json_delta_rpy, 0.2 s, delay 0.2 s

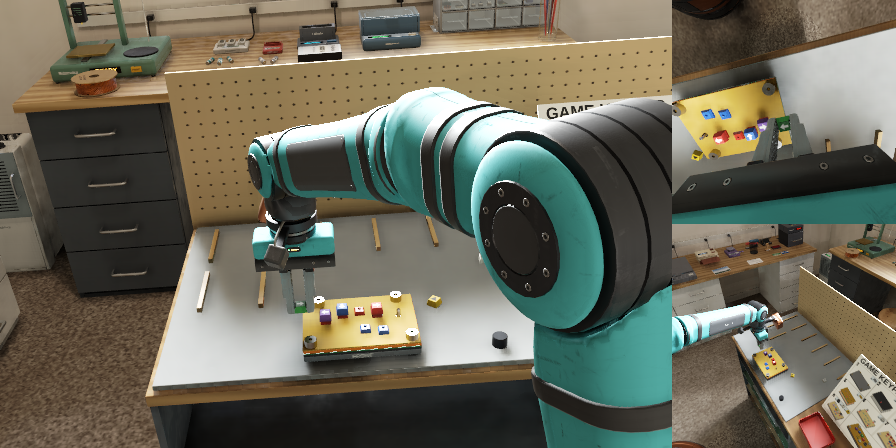R 768 18 817, 0 0 -100, 38 92 0, 17. Base. Camera -30 287 1412, 81 -34 -49, -42 -91 -6

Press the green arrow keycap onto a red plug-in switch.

{"arm": {"position": {"x": -1.2, "y": -11.3, "z": 0.5}, "rotation": {"roll": 0.0, "pitch": 0.0, "yaw": 7.8}, "grip": 0.10}}
